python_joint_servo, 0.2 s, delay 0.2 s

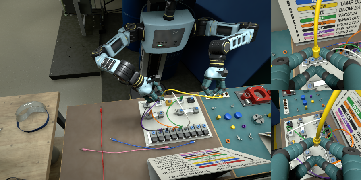R joints 85 49 -55 81 111 -86 51, 559 -173 1162, 19 68 -71, 96 -27 0, 5, tips 19 -9 130, 19 12 131, -19 5 130, -19 -5 130. L joints 116 35 -94 99 -102 72 -34, 588 78 1164, 67 -15 -73, -21 -98 0, 6, tips 19 11 130, 19 -11 131, -19 -5 130, -19 5 130. Torso joints 684. Base. Camera 934 -360 1786, -56 11 -82, 16 99 3
right.servo_j([1.479, 0.856, -0.956, 1.413, 1.946, -1.502, 0.897])
right.gripper.move(0.005)
right.move_thumb(0.019, -0.009, 0.130)
right.move_index(0.019, 0.012, 0.131)
right.move_middle(-0.019, 0.005, 0.130)
right.move_ring(-0.019, -0.005, 0.130)
left.servo_j([2.022, 0.604, -1.635, 1.729, -1.789, 1.251, -0.586])
left.gripper.move(0.006)
left.move_thumb(0.019, 0.011, 0.130)
left.move_index(0.019, -0.011, 0.131)
left.move_middle(-0.019, -0.005, 0.130)
left.move_ring(-0.019, 0.005, 0.130)
torso.move(0.684)
base.move(0.000, 0.000, 0.000)

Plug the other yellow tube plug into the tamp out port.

right.servo_j([1.480, 0.855, -0.956, 1.414, 1.946, -1.501, 0.898])
right.gripper.move(0.000)
right.move_thumb(0.019, 0.013, 0.118)
right.move_index(0.019, -0.026, 0.104)
right.move_middle(-0.019, -0.026, 0.106)
right.move_ring(-0.019, 0.026, 0.107)
left.servo_j([2.022, 0.606, -1.635, 1.731, -1.789, 1.251, -0.586])
left.gripper.move(0.000)
left.move_thumb(0.019, 0.002, 0.126)
left.move_index(0.018, 0.006, 0.123)
left.move_middle(-0.019, 0.008, 0.122)
left.move_ring(-0.019, -0.008, 0.123)
base.move(-0.001, 0.007, 0.000)
